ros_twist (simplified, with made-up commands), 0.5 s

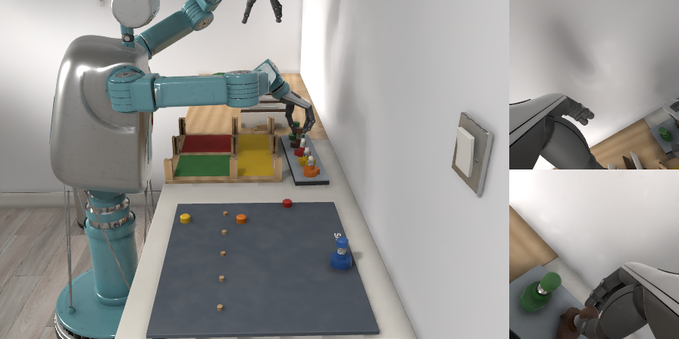R 645 -93 81, 3 -4 -100, 98 -19 4, 16, tips 15 31 124, 21 62 125, 4 63 125. L 561 81 413, 0 0 -100, -100 0 0, 96, tips 15 12 123, 21 -106 124, 4 -106 125. Base. Camera 103 -1614 652, 23 88 -41, 97 -25 0

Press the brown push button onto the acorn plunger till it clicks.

right_twist: {linear: {x: 0.002, y: 0.001, z: 0.011}, angular: {x: 0.02, y: -0.01, z: 0.02}}
right_gripper: {position: 0.001}
right_thumb: {thumb_x: -0.001, thumb_y: -0.001, thumb_z: 0.000}
right_index: {index_x: 0.001, index_y: 0.003, index_z: 0.001}
right_middle: {middle_x: 0.000, middle_y: 0.003, middle_z: 0.000}
left_twist: {linear: {x: 0.000, y: 0.000, z: 0.000}, angular: {x: 0.00, y: 0.00, z: 0.00}}
left_gripper: {position: 0.096}
left_thumb: {thumb_x: 0.000, thumb_y: 0.000, thumb_z: 0.000}
left_index: {index_x: 0.000, index_y: 0.000, index_z: 0.000}
left_middle: {middle_x: 0.000, middle_y: 0.000, middle_z: 0.000}
cmd_vel: {linear: {x: 0.000, y: 0.000}, angular: {z: 0.000}}
